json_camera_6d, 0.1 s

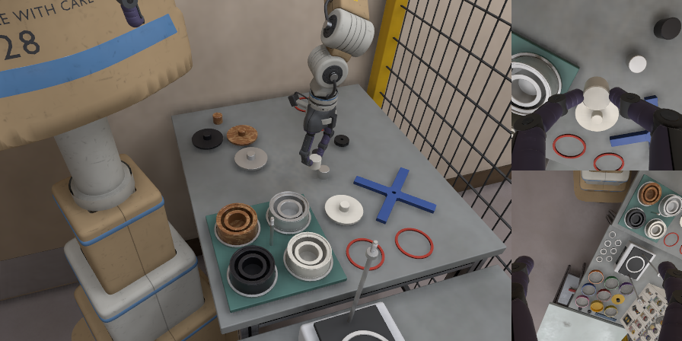R -178 -123 355, 0 73 69, 78 -44 45, 126, tips 0 -74 146, 0 74 147. L 140 -34 936, 0 72 69, 66 -51 54, 24, tips 0 20 146, 0 -20 146. Base. Camera 740, -1 -72 -69
{"right": {"position": [-0.178, -0.123, 0.355], "rotation": [-0.629, -0.533, 0.566, 0.777, -0.436, 0.454], "gripper": 0.126, "thumb": [0.000, -0.074, 0.146], "index": [0.000, 0.074, 0.147]}, "left": {"position": [0.140, -0.034, 0.936], "rotation": [-0.747, -0.459, 0.481, 0.665, -0.515, 0.541], "gripper": 0.024, "thumb": [0.000, 0.020, 0.146], "index": [0.000, -0.020, 0.146]}, "base": [0.000, 0.000, 0.000]}

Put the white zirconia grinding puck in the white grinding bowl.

{"right": {"position": [-0.178, -0.122, 0.355], "rotation": [-0.629, -0.533, 0.566, 0.778, -0.436, 0.453], "gripper": 0.126, "thumb": [0.000, -0.074, 0.146], "index": [0.000, 0.074, 0.147]}, "left": {"position": [0.142, -0.002, 0.902], "rotation": [-0.779, -0.429, 0.458, 0.627, -0.540, 0.561], "gripper": 0.010, "thumb": [0.000, 0.009, 0.142], "index": [0.000, -0.004, 0.141]}, "base": [0.000, 0.000, 0.000]}
